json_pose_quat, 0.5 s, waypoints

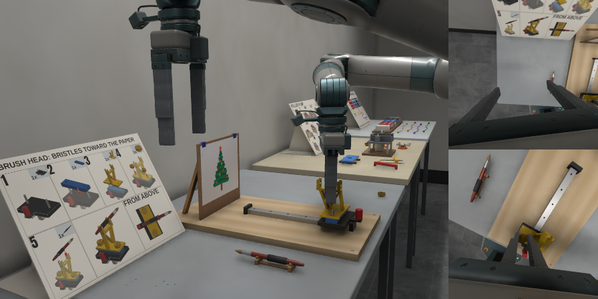R 446 -107 910, 0 0 -100, 16 -99 0, 23. L 673 264 1121, 0 0 -100, 0 -100 0, 128. Base. Camera 387 915 1214, 31 -94 -18, -95 -31 -3
{"right": {"position": [0.446, -0.107, 0.910], "rotation": [0.001, 0.997, 0.079, 0.000], "gripper": 0.023}, "left": {"position": [0.673, 0.264, 1.121], "rotation": [0.000, -1.000, 0.000, 0.001], "gripper": 0.128}, "base": [0.000, 0.000, 0.000]}

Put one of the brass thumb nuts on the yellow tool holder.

{"right": {"position": [0.439, -0.104, 0.894], "gripper": 0.000}}
